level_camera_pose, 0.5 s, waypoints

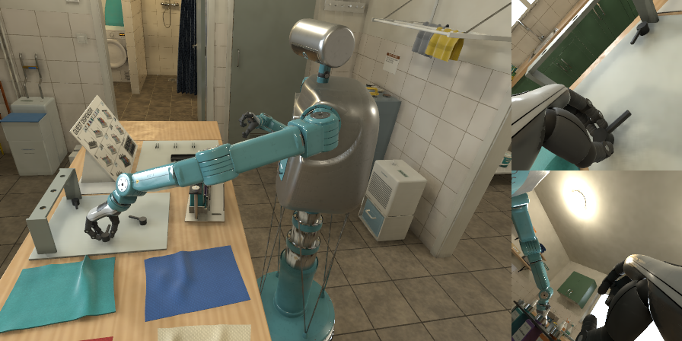R -21 536 1282, -51 37 -78, -21 -93 -31, 22, tips 17 21 106, 17 73 108, 6 44 74. L -416 704 764, 0 100 0, 99 0 13, 17, tips 15 -31 124, 24 -62 125, 6 -64 124. Base. Camera 740, 4 49 87, 100 -8 0
R495634570449537422479407469022t500500500i500500500m500500500 L396676441500600500599500513017t500500500i500500500m500500500 B500500500

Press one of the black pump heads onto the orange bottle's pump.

R495634570449537423479407469022 L396670441500600500599500513002t501482494i498509498m500509497
